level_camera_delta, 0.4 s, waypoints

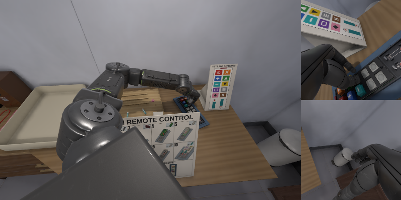R 457 221 68, 0 100 0, 80 0 60, 81, tips 13 -10 103, 18 89 104, 3 89 105, -11 90 102, -24 88 86. L 242 549 445, 0 100 0, -93 0 -38, 3, tips 12 -28 105, 13 -50 107, 5 -36 62, -8 -34 55, -18 -33 50. Base. Head 53 49. Camera 600, 0 76 65, 100 0 0

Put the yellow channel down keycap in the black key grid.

R500500501500500500500 L497495508500500501511t500508499i499492499m500500499r500500499l500500499 B500500501
